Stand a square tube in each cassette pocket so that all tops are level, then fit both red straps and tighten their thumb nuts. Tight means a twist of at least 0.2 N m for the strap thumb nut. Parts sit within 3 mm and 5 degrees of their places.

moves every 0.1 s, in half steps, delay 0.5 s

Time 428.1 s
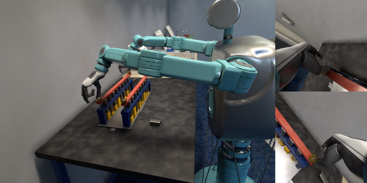C523 R472588545500600500400500504022t507523623i516576626m506544574e566550563 L440588439500600500579500561024t522479624i516424626m506456574e510541400

R499498477 L515500483t497495499
R492498475t504505500 L510500478t497494499
R484500476t505506500 L499502477t499494500
R478500482t506508500 L491502478t500493500
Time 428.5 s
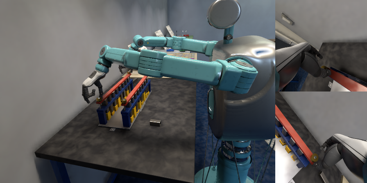C523 R472588545500600500400500504033t511512625i516576626m506544574e566550563 L441588439500600500579500561034t517489625i516424626m506456574e510541400

R472500492t507511500 L481502481t501493500
R471500503t505514499 L476502489t503492500
R478500515t502516499 L473504500
R486502523t498510498 L476502512t506494500
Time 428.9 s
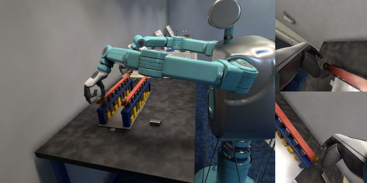C523 R473588542500600500400500504033t511512625i516576626m506544574e566550562 L444588436500600500579500561033t513488624i516424626m506456574e510540395

R496500526t495504499 L483500520t506497500
R504502526t493499500 L491502526t506501500
R513502521t494496501 L501502529t506504500
R522504516t493492501 L509502529t504506501
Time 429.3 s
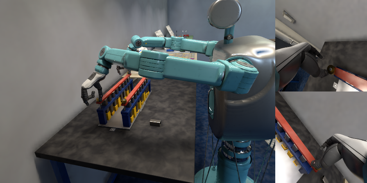C523 R468588539500600500400500504030t520515625i516576626m506544574e562550558 L441588432500600500579500561029t510484624i516424626m506456574e510540393

R527504506t494488502 L518502524t503509501
R529504499t494483502 L524502517t501511502
R526504490t495478503 L530502507t499515502
R522504483t497472504 L532502501t496518502
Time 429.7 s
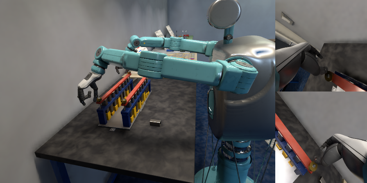C523 R467588543500600500400500504017t520528623i516576626m506544574e561550558 L437588434500600500579500561020t514475623i516424626m506456574e510541399

R516504476t500467504 L529502491t492521502
R511504474t502462504 L526504481t490524502
R504504472t504458503 L516504476t488523502
R498504473t509455503 L508504472t483522501
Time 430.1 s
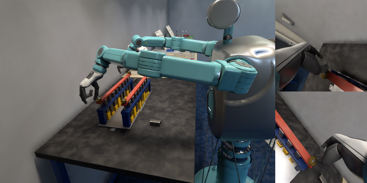C523 R470587545499600500400499504009t514536621i516576626m506544574e565550562 L438588438500600500579500562016t521471623i516424626m506456574e510541400

R496506480t514454501 L500504475t480519500
R494506489t519455500 L491502478t477511499
R496508495t522457499 L481500487t482497499
R499508503t524462498 L480500498t482488499
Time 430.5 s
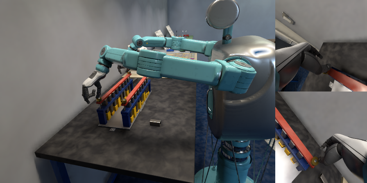C523 R470588543499600500400499504008t507537620i516576626m506544574e565550562 L441588437499600501579500562021t530476623i516424626m506456574e510540396

R507510508t524465497 L482498504t487482499
R515510508t522469496 L484498509t494478500
R523510505t517473497 L493496511t500474500
R530510501t514475497 L499496511t504471499
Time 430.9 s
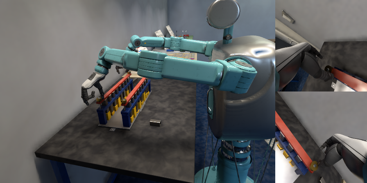C523 R467587542499600501400499503019t502526622i516576626m506544574e562550558 L441588434500600500579500562048t521502624i516424626m506456574e510540394

R534510494t511475498 L509496508t509469499
R535508485t509474498 L514494504t513468499
R532508475t506471499e516492518 L517494495t516470498
R528506468t503467501 L517494488t517472498
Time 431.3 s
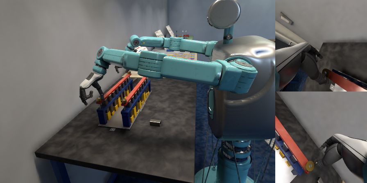C523 R466587545499600500400499503026t515520625i516576626m506544574e561550557 L438589437501600500579499561048t500503622i516424626m506456574e510541399

R535502470t502465502 L519492494t516474497
R545500475t508463503 L521492506t515476497
R544498480t508460504 L517492507t516479497
R533502479t509460504 L509490503t516484497
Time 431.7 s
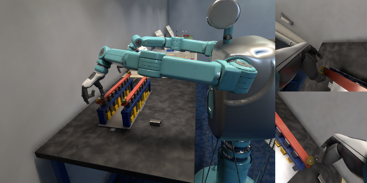C523 R469587547498600500400498504015t519530622i516576626m506544574e565550562 L440589439500600500579500561038t497493621i516424626m506456574e510541400

Rt501493501 L498498501t511490498
Rt497511502 L494502502t505494499
Rt498515502 Lt502497499
Lt499500500
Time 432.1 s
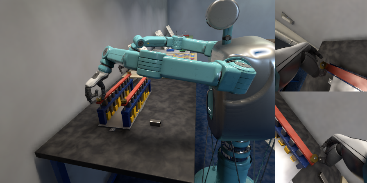C523 R472588545498600501400498504006t510539618i516576626m506544574e568549564 L444589439501600500579500561025t507480623i516424626m506456574e510540396

Rt499505500 Lt497503501
Lt495505501
Rt500501500 Lt494506501
L499500498t494506501
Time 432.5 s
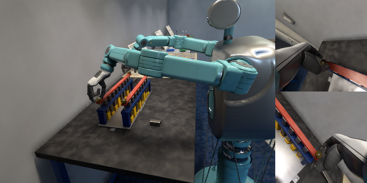C523 R477588542500600500400500504039t516506624i516576626m506544574e569549566 L446588440500600500579500561015t523470623i516424626m506456574e510540397

L495500485t496507501
L487500466
L484500463t499504500
L480500471t499500500
